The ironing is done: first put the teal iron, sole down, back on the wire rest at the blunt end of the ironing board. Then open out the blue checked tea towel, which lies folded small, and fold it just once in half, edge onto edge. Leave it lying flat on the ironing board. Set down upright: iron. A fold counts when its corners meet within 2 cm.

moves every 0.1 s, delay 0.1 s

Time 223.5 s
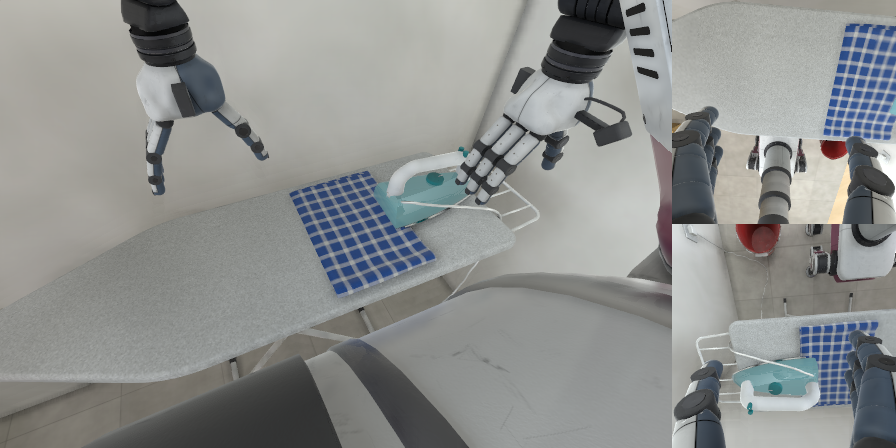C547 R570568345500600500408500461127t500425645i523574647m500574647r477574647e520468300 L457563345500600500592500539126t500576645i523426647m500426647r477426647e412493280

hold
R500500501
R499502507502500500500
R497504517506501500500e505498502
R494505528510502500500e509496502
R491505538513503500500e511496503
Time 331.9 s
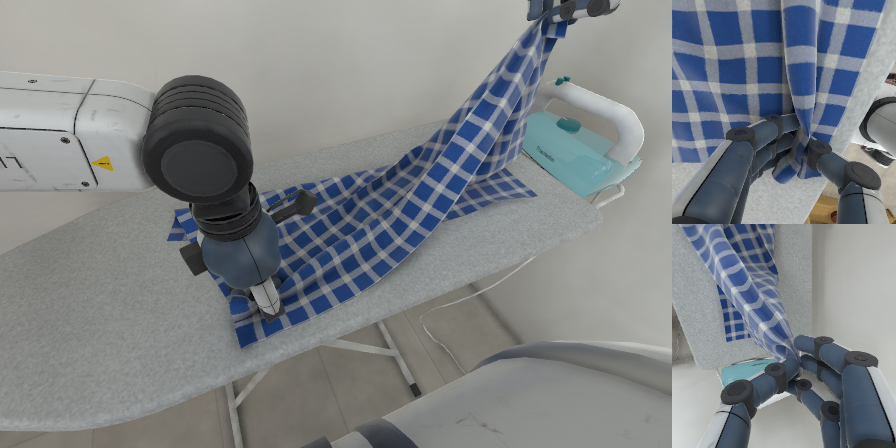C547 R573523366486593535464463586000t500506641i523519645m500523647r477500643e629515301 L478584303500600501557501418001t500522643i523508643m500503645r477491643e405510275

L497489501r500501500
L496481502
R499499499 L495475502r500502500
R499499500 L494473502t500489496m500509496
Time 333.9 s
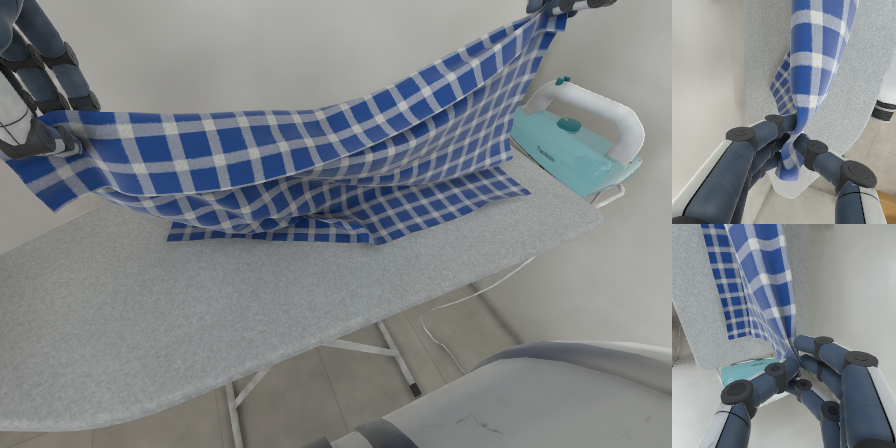C547 R572520365486593535464463586000t500506641i523519645m500523647r477500643e628513302 L446525310487594531539534414000t500518642i523508643m500500647r477494644e390487247

R501482496504500502500 L491469498507502504500e499492489
R503472493507500503500 L500468493508500504500e503489491
R504467491508500503500 L504467491508500504500
R503467491508500503500 L504466492509500504500
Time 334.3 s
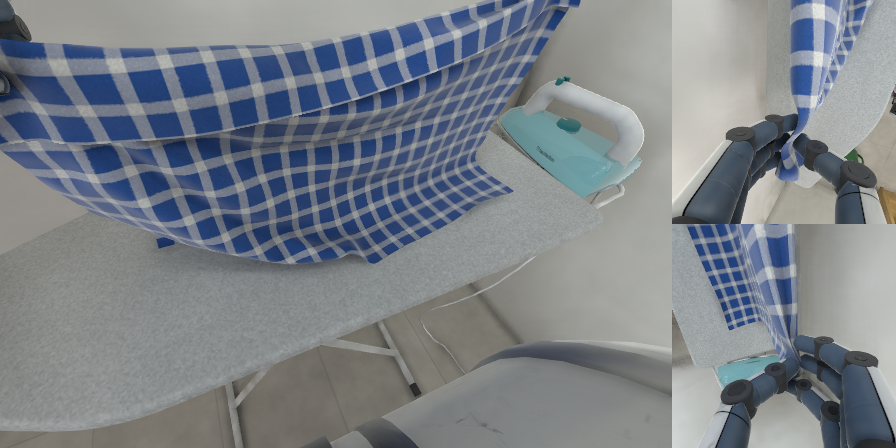C547 R573512364483590541466456583000t500506641i523519645m500523647r477500643e628512301 L443512309482590541535544417000t500518642i523508643m500500647r477494644e390483242

R503466492509500504500 L503466493509500504500
R503466493509500504500 L504466492508500503500
R504466492509500503500 L505466491508500503500t500490496
R504467491509500503500e498496501 L504468490509500504500
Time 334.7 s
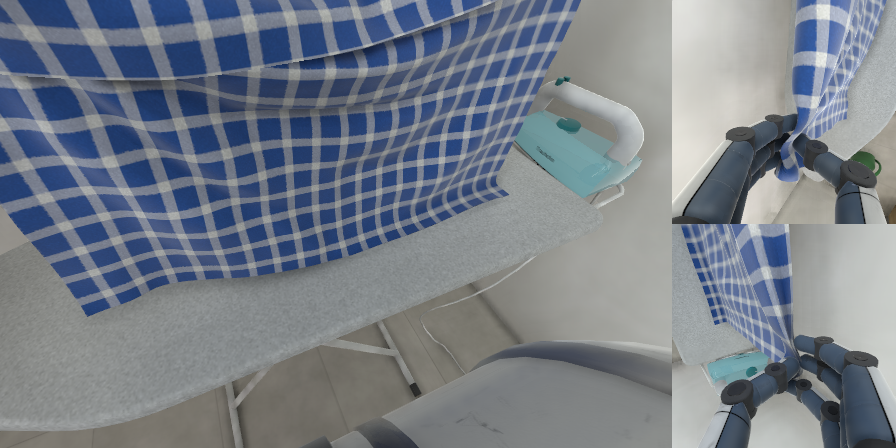C547 R574497360478583552468444576000t500506641i523519645m500523647r477500643e629509299 L444497306478583551532556423000t500517642i523508643m500500647r477494644e392477238

R505469487509500504500e499501502 L505469487509500504500
R507473483509500504500e503503497 L507472483509500504500
R510478477509500504500i500499500e507505492 L510478477510500504500
R512484471509500504500e510510490 L512484472510500504500
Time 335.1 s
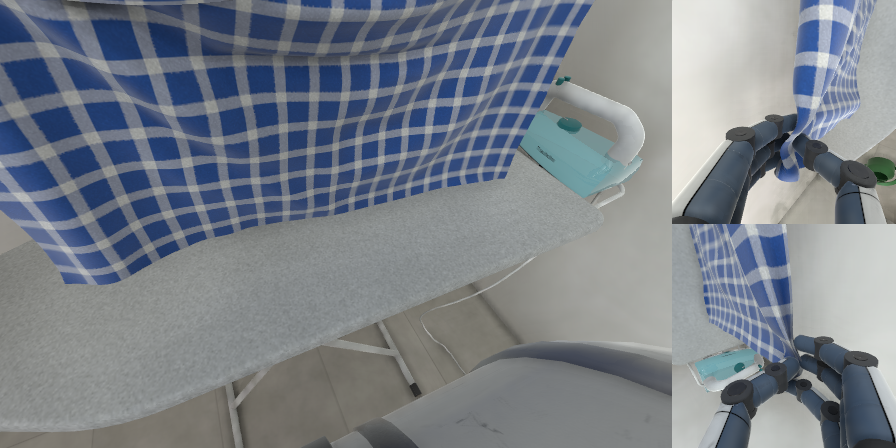C547 R576485354474574562472432568000t500506641i523519645m500523647r477500643e629509298 L447485300474574562529567432000t500517642i523508643m500500647r477494644e395471232

R513491469509500504500m500488497e511515490 L513491469509500504500
R513496470508500503500r500499500e510515490 L513495470507500503500
R511498474506500502500 L511497474506500503500
R508498482504500502500 L507498481504500502500
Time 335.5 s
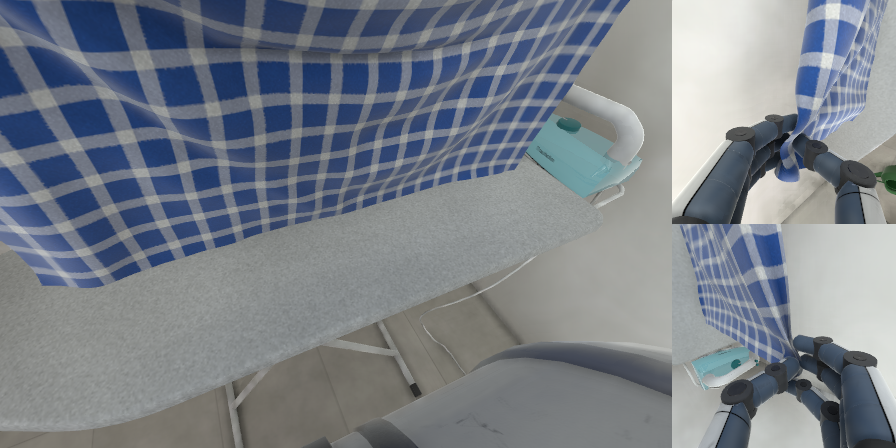C547 R582481342471564571475423559000t500506641i523518645m500523647r477499643e633514294 L452481287470564571525577441000t500517642i523508643m500500647r477494644e396467224

R504498491 L504499490
hold
hold
L499500501
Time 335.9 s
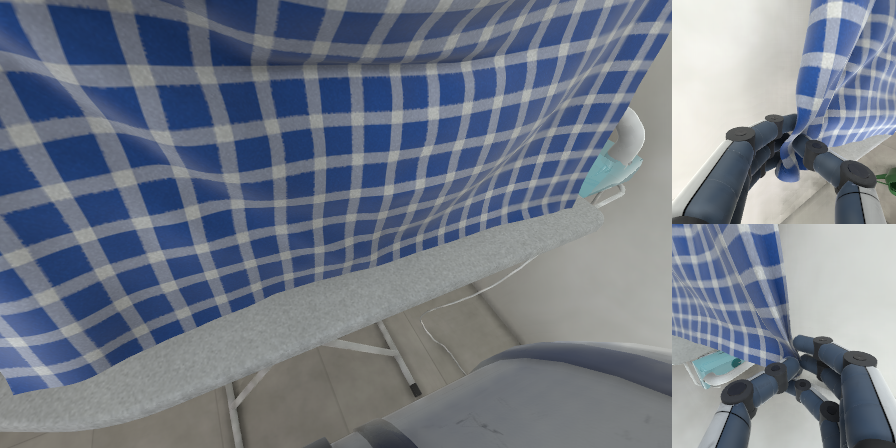C547 R583480338470562573477421557000t500506641i523518645m500523647r477499643e635516292 L454480284469562572523579443000t500517642i523508643m500500647r477494644e398466221

hold
hold
hold
hold
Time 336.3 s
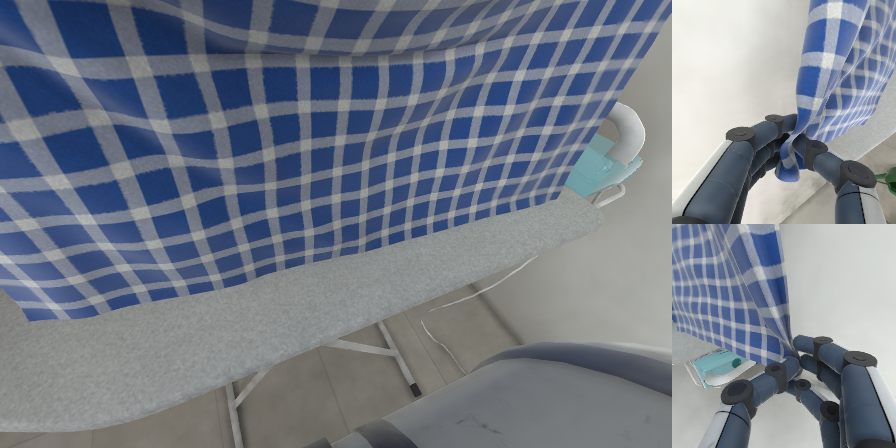C547 R583480338470562573476421557000t500506641i523518645m500523647r477499643e635516292 L453480284469562572523579443000t500517642i523508643m500500647r477494644e397466221

hold
R500510500499500499500 L500510500
R500521501 L499521500499500499500
R499529503498500499500 L498529503497500499500t500490496
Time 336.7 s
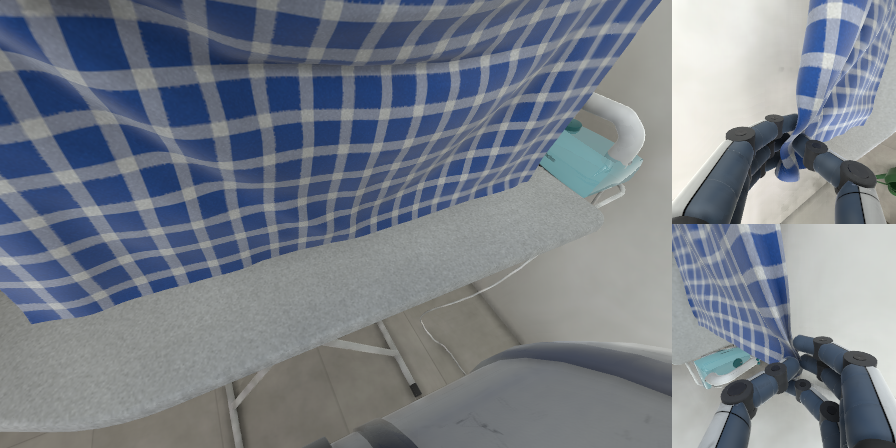C547 R583483339470562572476422558000t500506641i523518645m500523647r477499643e636517292 L453483284469562572524579443000t500517642i523508643m500500647r477494644e397466221

R498531507497500499500 L497531507496500498500
R495533514495499499500 L494533513496500498500
R492533521494499498500 L491534520495500498500
R489532527494500497500 L489533525494500497500
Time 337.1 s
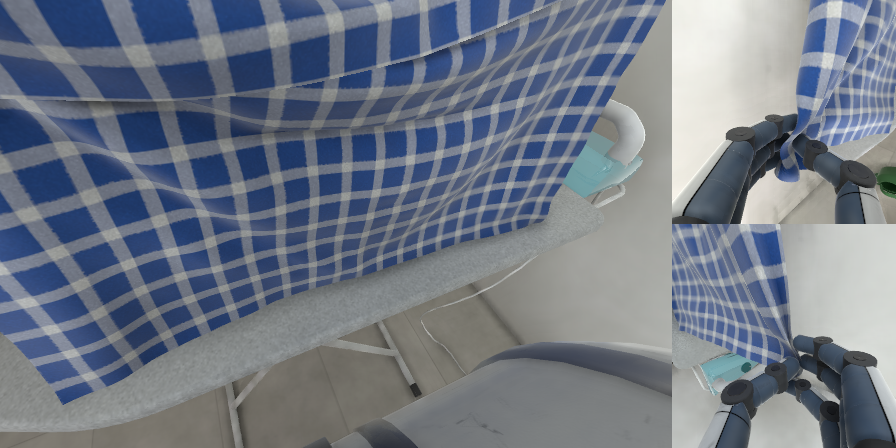C547 R582496343471567569474425561000t500506641i523518645m500523647r477499643e638524288 L451496288471566569525575439000t500517642i523508643m500500647r477494644e394470224

R488531530494500497500 L488532528493500497500
R487531530494500498500 L488532529493500497500
R487531530494500498500 L488533529494500497500
R488532531494500498500 L488533529494500497500
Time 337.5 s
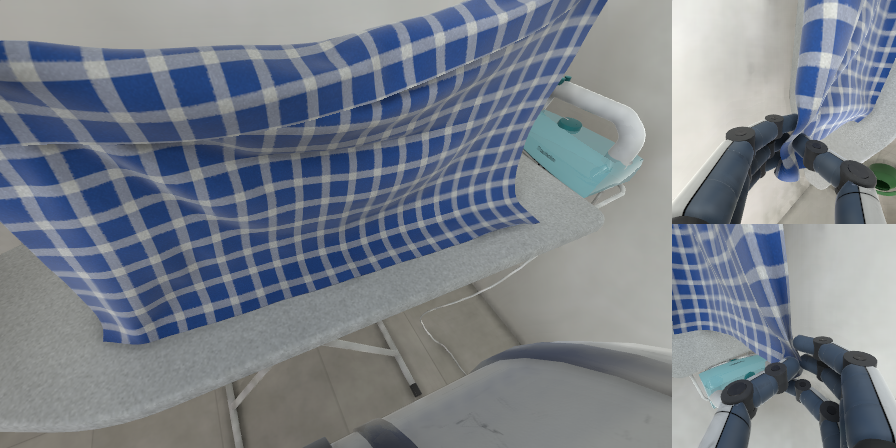C547 R576510355474574562471433568000t500506641i523518645m500523647r477499643e638525289 L447510299473574562529567432000t500517642i523508643m500500647r477494644e390477232

R487531531494500497500 L487532529494500497500e491522519
R487531531494500497500 L487532529494500498500
R487531531494500497500 L488533528494500498500
R488532531495500498500 L488532528494500497500
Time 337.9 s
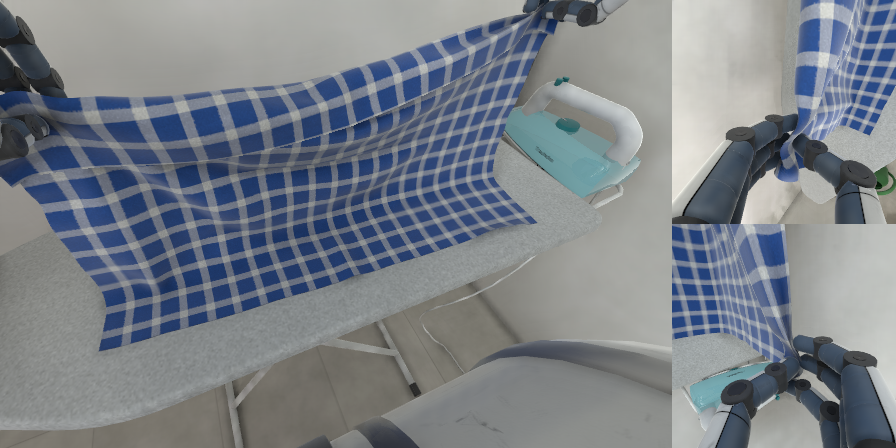C547 R571524368477580555469441574000t500506641i523518645m500523647r477499643e635524295 L441525312476580555531560426000t500517642i523508643m500500647r477494644e386486240

R488531531495500498500e487499518 L488531529495501497500
R488530529495500498500 L488530528496501498500
R487529529496500498500 L488530528496500498500
R488528528497501498500 L488528528496500498500
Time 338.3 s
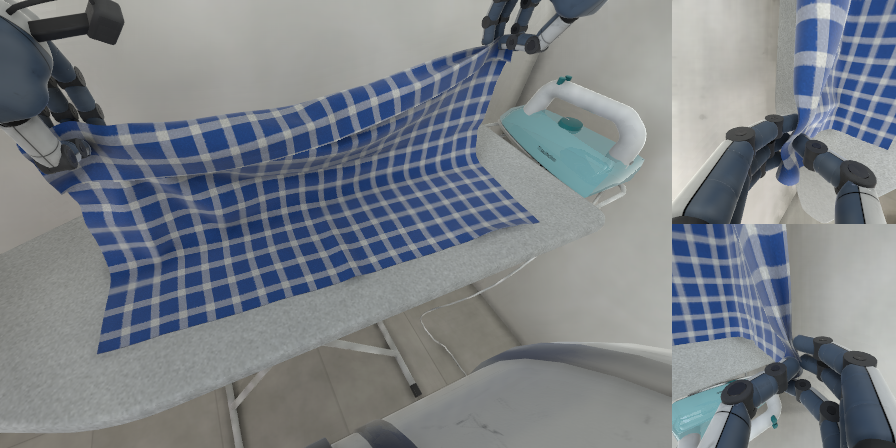C547 R566536380479585548467448579000t500506641i523518645m500523647r477499643e631521301 L437537323479585548533552421000t500517642i523508643m500500647r477494644e385493246

R489528527497501498500 L488528527497500499500
R489529527497500499500 L488528527497500499500
R489529528497500499500 L489528527497500499500
R489528527497500499500e481504520 L489527527497500498500
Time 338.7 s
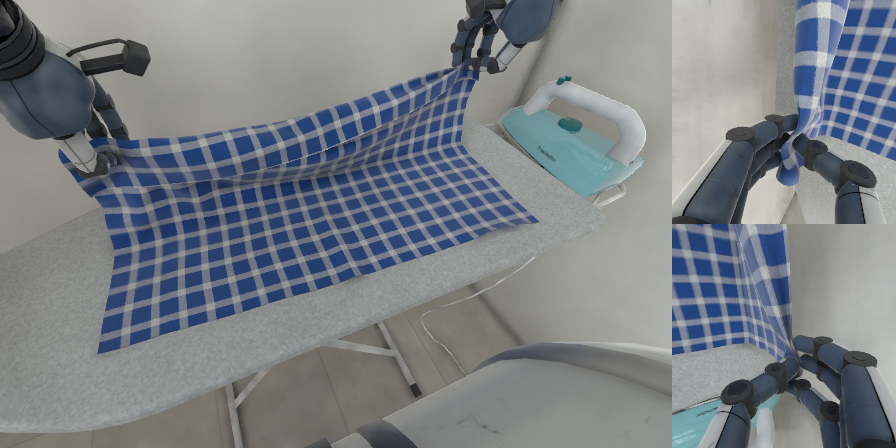C547 R561549391482588543466453581000t500506641i523518645m500523647r477499643e624520309 L431549334481588543534547418000t500517642i523508643m500500647r477494644e386500252

R488528527497500498500 L489528527497500498500
R488529527497500498500 L488528527497500499500
R489529527497500499500 L488528527497500499500
R489528527497500499500 L488527527498500498500
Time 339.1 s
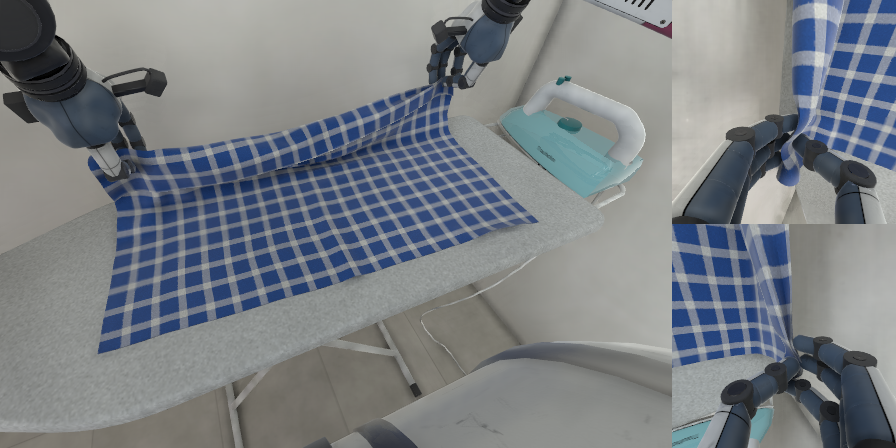C547 R556561403484591538465459584000t500506641i523518645m500523647r477499643e615521317 L427561346483591538535541416000t500517642i523508643m500500647r477494644e388506259

R489526526498500499500 L489526526498500498500
R489524525498500499500 L490523525498501499500
R490522524498500499500 L490520524498501500500
R490519523498500499500 L491518523498500499500
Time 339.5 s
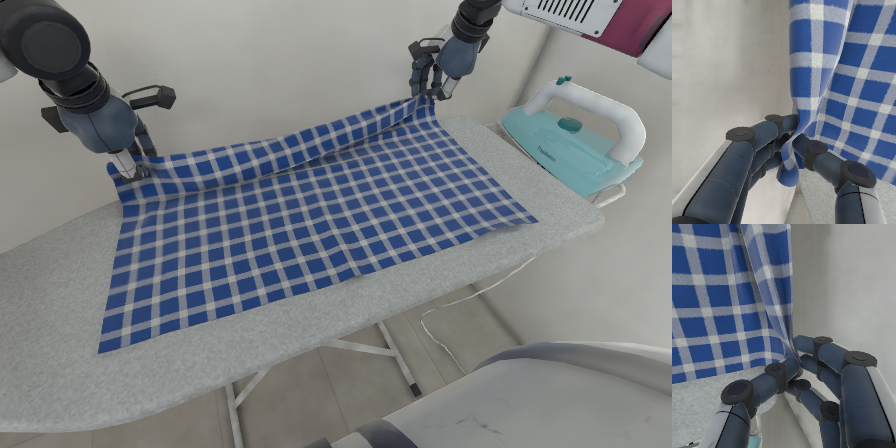C547 R552572414485593534464463586000t500506641i523518645m500523647r477499643e604523325 L422572357485593534536537414000t500517642i523508643m500500647r477494644e392513266

R491517521499500499500 L491516522
R492514520499500499500 L492514520499500499500
R493511517 L493511517
R495506510 L496507510500500500500
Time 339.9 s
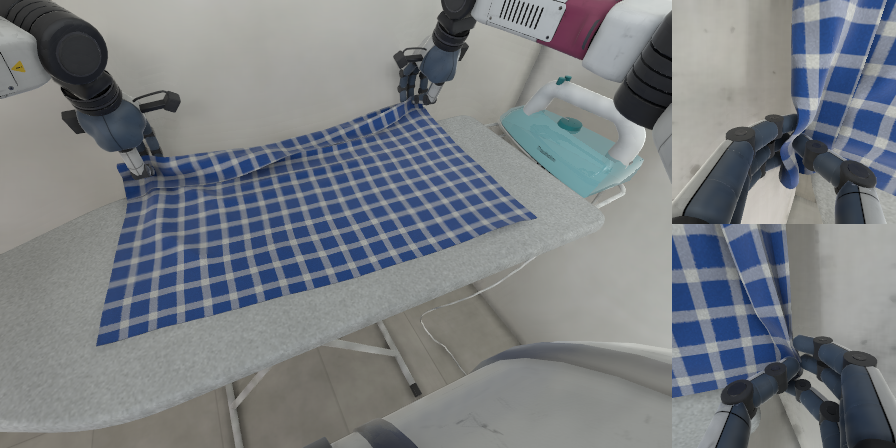C547 R548579422486594531463466587000t500506641i523518645m500523647r477499643e592525331 L418579365487594531536534413000t500517642i523508643m500500647r477494644e398518272

hold
hold
R501500500
hold
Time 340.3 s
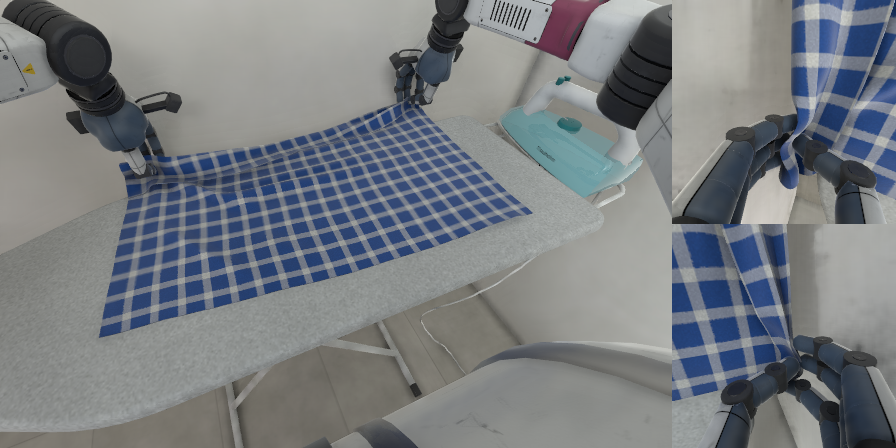C547 R547580424486594532463465586000t500506641i523518645m500523647r477499643e588526333 L418580367487594532537534414000t500517642i523508643m500500647r477494644e400520274

hold
R500499500
hold
hold
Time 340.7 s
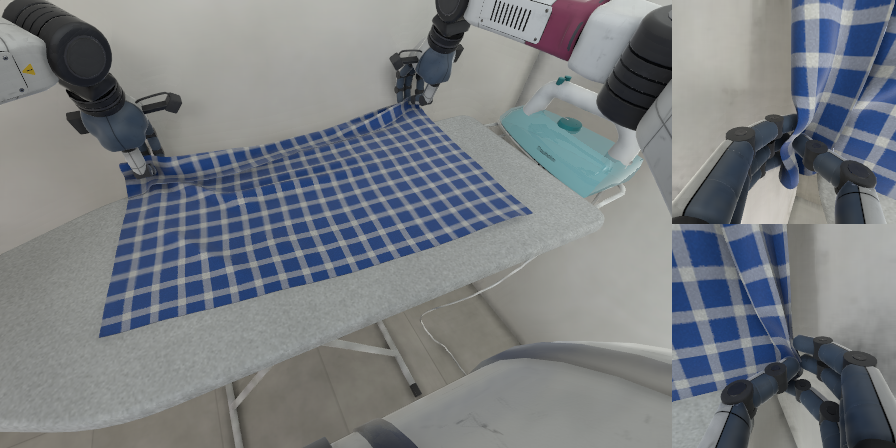C547 R547580424486594532464465586000t500506641i523518645m500523647r477499643e588526333 L418580367486594532537534414000t500517642i523508643m500500647r477494644e400520274

hold
hold
R501490498499500499500e498499500 L501493499499500500500
R502481495498500499500 L501487497e501496499
R504473491497500499500 L502480495498500499500e500493498
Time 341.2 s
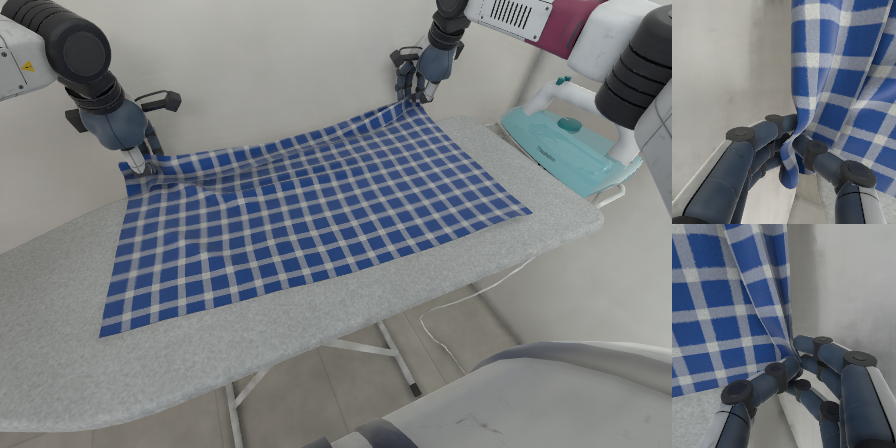C547 R548578424487594531463467587000t500506641i523518645m500523647r477499643e588526333 L418578367487594531537534413000t500517642i523508643m500500647r477494644e400520274

R505470487496501498500 L503478492497500499500e500491498
R507470483496501498500 L504475491497500499500
R509470477497501499500 L504474488497501499500
R510471471497501499500 L505475484497501499500
